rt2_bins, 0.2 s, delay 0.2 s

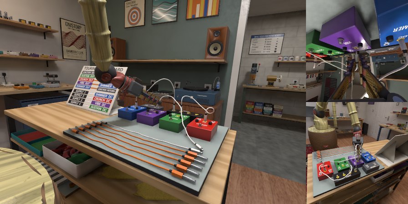R 740 195 105, 81 -34 -47, 39 92 0, 9. Camera 120 -207 253, 81 55 -20, 57 -82 4

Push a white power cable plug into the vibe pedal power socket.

0 128 128 124 128 128 128 255
